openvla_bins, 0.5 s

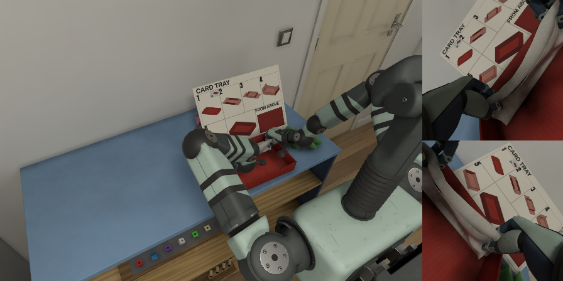R 243 15 1191, -16 52 84, -55 -75 36, 0, tips 12 32 106, 19 42 106, 4 46 107, -11 39 103. L 73 77 1127, -10 49 86, 34 83 -44, 3, tips 13 -32 104, 17 -47 105, 4 -47 104, -11 -44 102. Base. Camera 911, 0 -71 -71

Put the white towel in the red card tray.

136 147 126 128 128 128 0 128 128 128 128 128 128 128 128 128 128 128 128 136 147 126 128 128 128 0 128 128 128 128 128 128 128 128 128 128 128 128 128 128 128
